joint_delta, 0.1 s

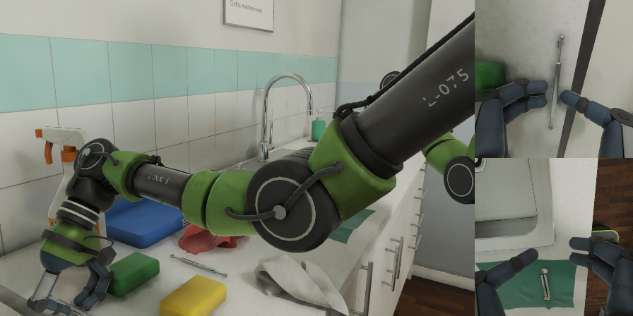R joints 44 14 113 27 -95 145, 456 -516 102, -1 0 -100, -100 -2 1, 39, tips 0 -29 130, 12 27 131, -12 27 131. L joints 0 38 56 -42 -93 -91, 684 299 0, 0 4 -100, -2 100 4, 15, tips 0 17 129, 12 -16 130, -12 -16 130. Torso joints 680. Base. Camera 184 599 381, 53 -81 -24, -84 -55 1

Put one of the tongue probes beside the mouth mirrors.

R499500500500500500501t500500500i500500500m500500500 L500500494501503503495t500496500i500505500m500505500 B500500500
